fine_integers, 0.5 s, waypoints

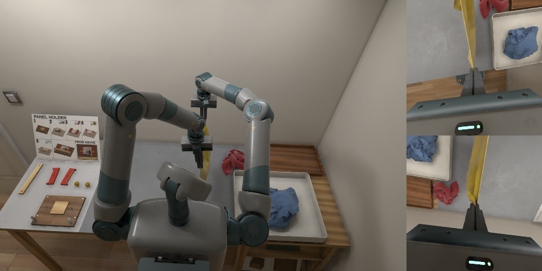R 706 -48 401, 0 0 -100, -1 100 0, 2. L 411 -48 403, 0 -10 -99, 0 -99 10, 2. Base. Camera -355 -85 1349, 71 2 -70, 5 -100 2
70649,-4830,40087,-125,31404,49,194,41147,-4840,40263,30402,36,-5,196,0,0,0

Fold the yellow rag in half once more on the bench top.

70705,-4837,40105,-114,31371,53,0,41144,-4886,40183,30397,29,-65,0,-3,-3,-1
